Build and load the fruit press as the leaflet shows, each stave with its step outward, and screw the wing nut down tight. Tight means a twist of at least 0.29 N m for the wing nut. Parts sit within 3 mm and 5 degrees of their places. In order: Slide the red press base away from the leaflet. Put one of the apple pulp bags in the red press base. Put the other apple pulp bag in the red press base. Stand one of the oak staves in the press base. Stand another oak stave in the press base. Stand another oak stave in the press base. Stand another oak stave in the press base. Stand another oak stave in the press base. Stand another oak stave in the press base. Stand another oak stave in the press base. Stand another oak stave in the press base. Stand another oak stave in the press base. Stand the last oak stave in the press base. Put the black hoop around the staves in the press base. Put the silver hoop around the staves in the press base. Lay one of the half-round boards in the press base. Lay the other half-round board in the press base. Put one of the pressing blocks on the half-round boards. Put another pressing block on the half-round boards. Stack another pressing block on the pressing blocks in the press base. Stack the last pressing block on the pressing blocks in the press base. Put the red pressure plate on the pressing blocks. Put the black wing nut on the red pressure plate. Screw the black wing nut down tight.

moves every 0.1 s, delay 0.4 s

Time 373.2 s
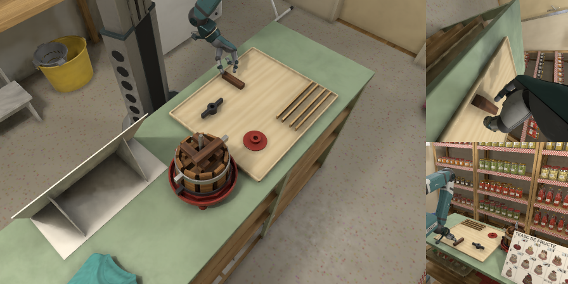C556 R511736497510572431591521535024t515520624i515574625m507544574e515610502

R499514501t500500501i500499500m499500500
R499508501t500505500i500496500m500500499
Rt500499500i500501500m500500501
hold
Rt500504500i500496500
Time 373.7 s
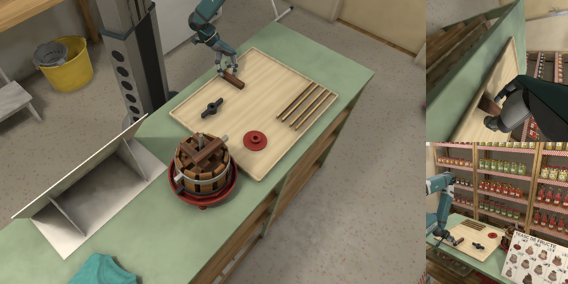C556 R511743498511571430591521535021t515522624i515571625m506544574e516618502

Rt500504500i500496500
Rt500504500
Rt500501500
Rt500503499i500496499m500500499
Rt501508498i501491498m500500497
Rt501512497i502488497
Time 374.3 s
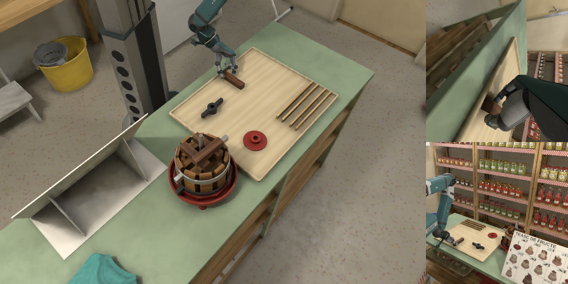C556 R511743498511571431591521535016t515525624i516569625m506543575e516619502

Ri501490498m500500497
Rt500510498i501491498m500500497
Ri501490498m500500497
Ri501490497m500500497
R500499500t501510498i501489497m500500497
